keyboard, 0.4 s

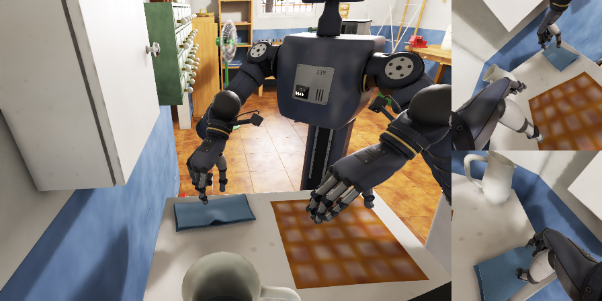R -40 400 513, 9 99 -14, -63 -5 -78, 31, tips 15 15 124, 15 78 125, 6 43 74, -10 40 66, -21 39 59. L 211 335 383, -5 100 -1, 98 5 17, 96, tips 15 12 123, 21 -106 124, 4 -106 125, -13 -107 122, -28 -104 102. Camera 1321, -1 48 88, 100 2 0

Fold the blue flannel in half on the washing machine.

R> a1 f3 e7 l1
